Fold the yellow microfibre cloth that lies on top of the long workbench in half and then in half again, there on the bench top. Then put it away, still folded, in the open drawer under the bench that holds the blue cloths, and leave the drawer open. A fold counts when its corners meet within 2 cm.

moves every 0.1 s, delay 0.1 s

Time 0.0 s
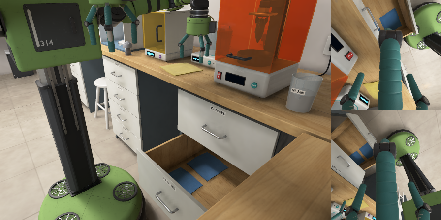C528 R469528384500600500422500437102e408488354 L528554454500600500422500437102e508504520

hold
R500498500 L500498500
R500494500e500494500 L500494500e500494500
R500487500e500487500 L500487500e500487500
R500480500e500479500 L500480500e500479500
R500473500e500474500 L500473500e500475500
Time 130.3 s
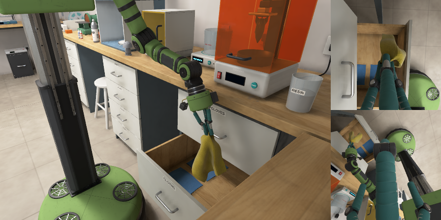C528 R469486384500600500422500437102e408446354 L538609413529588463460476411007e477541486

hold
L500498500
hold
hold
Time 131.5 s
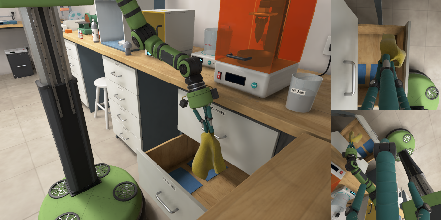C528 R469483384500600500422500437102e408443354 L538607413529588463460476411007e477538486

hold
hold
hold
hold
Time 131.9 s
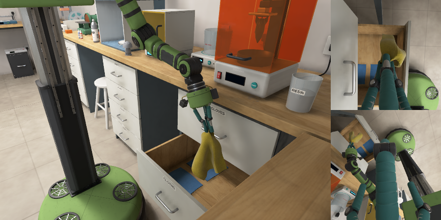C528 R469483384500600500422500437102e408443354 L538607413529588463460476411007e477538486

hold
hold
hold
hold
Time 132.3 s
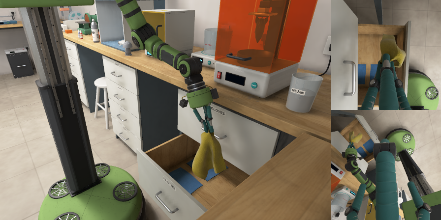C528 R469483384500600500422500437102e408443354 L538607413529588463460476411007e477538486

hold
hold
L496495506501499502500
L492488513502497503500
L484479524503494506500
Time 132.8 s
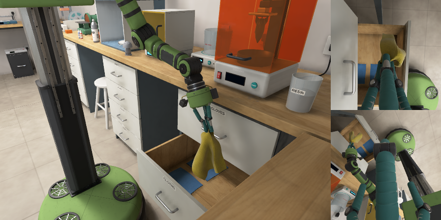C528 R469483384500600500422500437102e408443354 L537606414529589464460476411007e477538486

L478471533504492508500
L473464542505490509500
L469461548505488510500
L466463553506487510500
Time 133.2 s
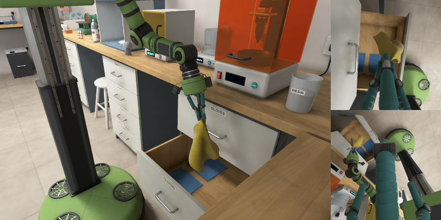C528 R469483384500600500422500437102e408443354 L530597424525592469470477407007e474538494

L465466556506487510500
L465470558506486510500
L464473560506485509500
L464477562506485509500
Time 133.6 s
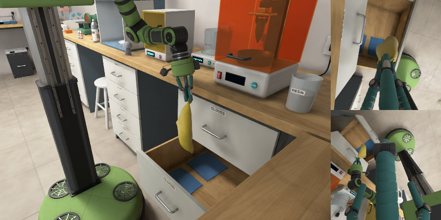C528 R469483384500600500422500437102e408443354 L519586441519596478486480403007e467535508

L463480563506485508500
L464482563506485508500
L463483563506485508500
L463484564506484508500
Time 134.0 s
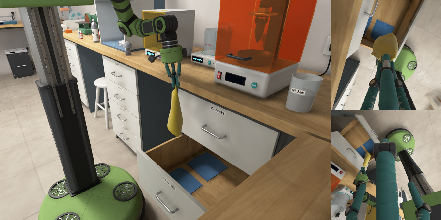C528 R469483384500600500422500437102e408443354 L508580460514598486503485401007e457530520

L462486564506484508500
L462488564506485507500
L462490564505486506500
L461492564505487505500e435473510
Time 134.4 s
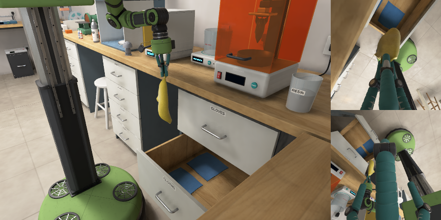C528 R469483384500600500422500437102e408443354 L496575479507599493520491402007e442522530

L462494563504488505500e428482494
L463495560504488505500e429490480
L465497554504489505500e439495474
L471498544504491504500e454498474
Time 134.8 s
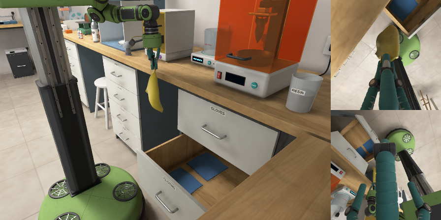C528 R469483384500600500422500437102e408443354 L484573498503600497533496406007e421515530

L479499532503493503500e468502476
L487500520e482503483
hold
hold
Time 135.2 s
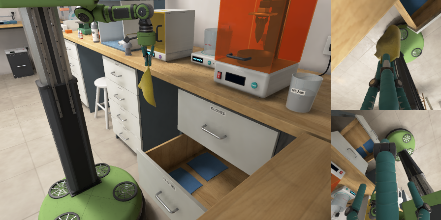C528 R469483384500600500422500437102e408443354 L477573508500600500540500408007e409515523

hold
hold
hold
hold
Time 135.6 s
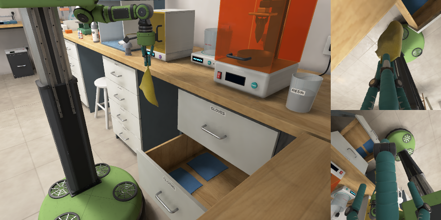C528 R469483384500600500422500437102e408443354 L476573509500600500540500408007e408515522

hold
hold
hold
hold
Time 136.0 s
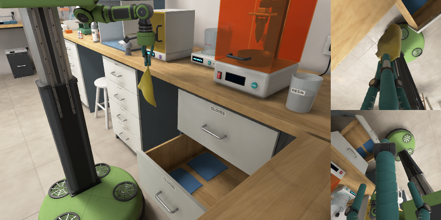C528 R469483384500600500422500437102e408443354 L477573509500600500540500408007e408515522

hold
hold
hold
hold
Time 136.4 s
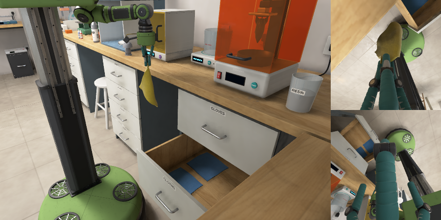C528 R469483384500600500422500437102e408443354 L477573509500600500540500408007e408515522

hold
hold
hold
hold
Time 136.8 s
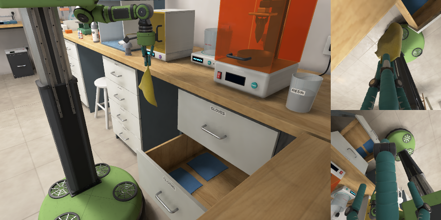C528 R469483384500600500422500437102e408443354 L477573509500600500540500408007e408515522

hold
hold
hold
hold
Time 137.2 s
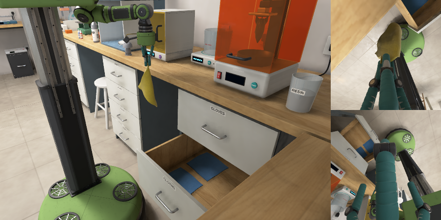C528 R469483384500600500422500437102e408443354 L477573509500600500540500408007e408515522

hold
hold
hold
hold
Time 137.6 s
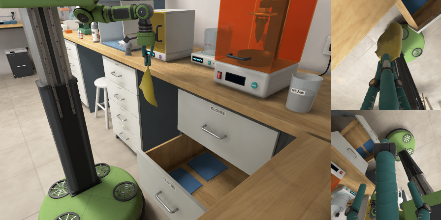C528 R469483384500600500422500437102e408443354 L477573509500600500540500408007e408515522

hold
hold
hold
hold
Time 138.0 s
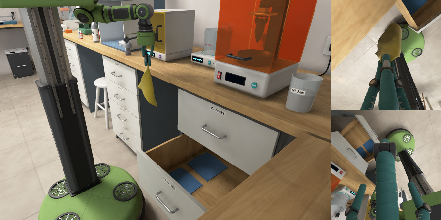C528 R469483384500600500422500437102e408443354 L477573509500600500540500408007e408515522

hold
hold
hold
hold
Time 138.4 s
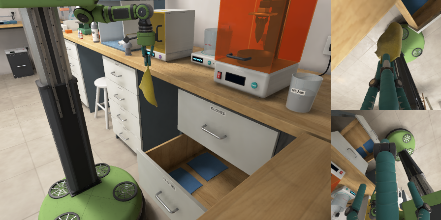C528 R469483384500600500422500437102e408443354 L477573509500600500540500408007e408515522

hold
hold
hold
hold
hold
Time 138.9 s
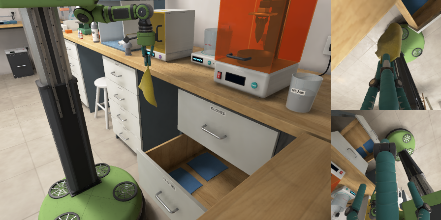C528 R469483384500600500422500437102e408443354 L477573509500600500540500408007e408515522

hold
hold
hold
hold
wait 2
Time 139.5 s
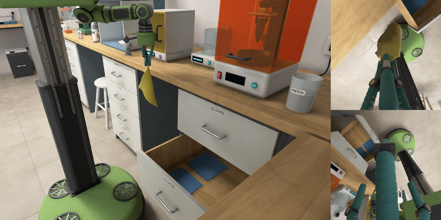C528 R469483384500600500422500437102e408443354 L477573509500600500540500408007e408515522

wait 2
L502500499500497500500
L503500498500494500500
L506501496500489500500
L508502494500485500500
L510503492500481500500
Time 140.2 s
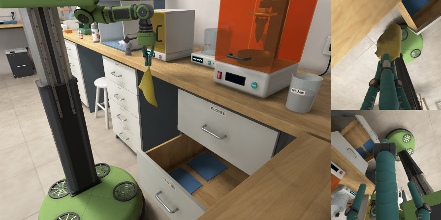C528 R469483384500600500422500437102e408443354 L477573508500600500545500410007e409516521

L512504491500478500500
L513504491500476500500
L513504491500475500500
L514504491500474500500
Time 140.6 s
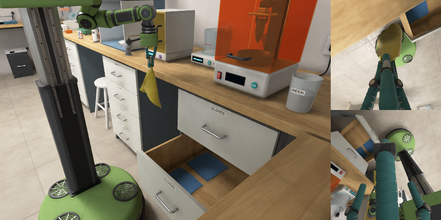C528 R469483384500600500422500437102e408443354 L480574506500600500560500420007e412522517

L513503491500474500500
L514503491501474500500e515516488
L513503491501475500500e515511494
L513504493501476500500e515510495
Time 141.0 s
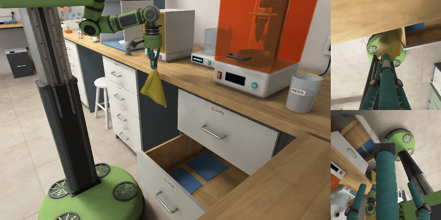C528 R469483384500600500422500437102e408443354 L485575503500600500582500443007e416529512

L513504496500478500500e515510494
L517504500498482502500e522509501
L522504505496488505500e531504512
L526504510495492507500e539499523
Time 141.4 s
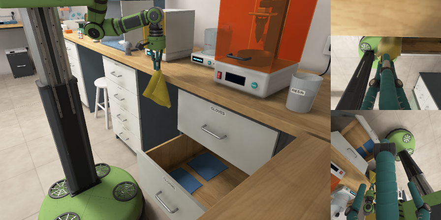C528 R469483384500600500422500437102e408443354 L489576501500600501592500462007e421532510

L529504514494496508500e542493529
L530503517495497507500e542489530
L530502519495498506500e539486530
L530501521497498504500e536483528
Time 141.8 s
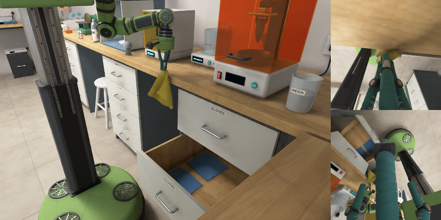C528 R469483384500600500422500437102e408443354 L498578505492599494595506470007e434531518

L529500521497499503500e534481527
L529500521e532480525
L529501522498500502500e531479522
L530501522e531483516
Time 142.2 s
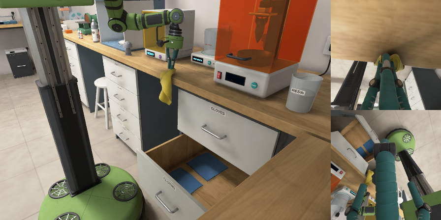C528 R469483384500600500422500437102e408443354 L507578512488599491595509471007e445525527

L530501522
L530500522499500501500
L529500521499500501500
L529501521499500502500
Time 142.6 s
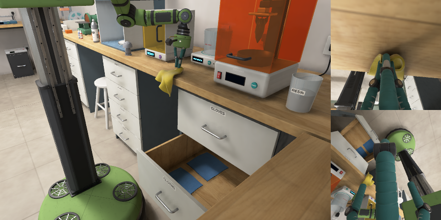C528 R469483384500600500422500437102e408443354 L516579519486598489595510471007e454521531

L529501521
L527501519499500501500
L522501517
L515500511
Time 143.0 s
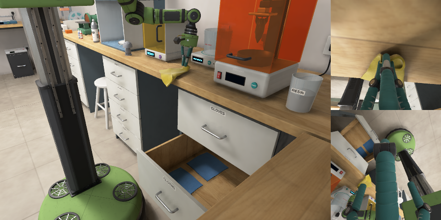C528 R469483384500600500422500437102e408443354 L525579526484598488595512471007e464518532

L508500506500500500500
hold
hold
hold
